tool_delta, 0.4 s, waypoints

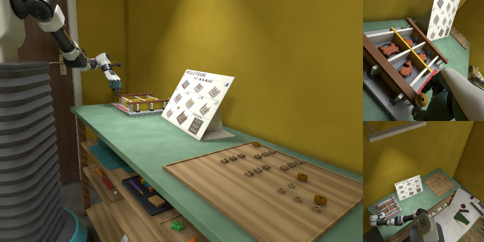R -403 252 1497, 0 100 0, 75 0 -66, 19, tips 19 23 124, 15 71 125, 7 44 65, -10 42 57, -22 41 52. Base. Camera 1126, 1 27 96, 100 -5 0

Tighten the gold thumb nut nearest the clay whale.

R499501500500501405501t496499500i500501500m500500508r500499507l501498505 B500500500
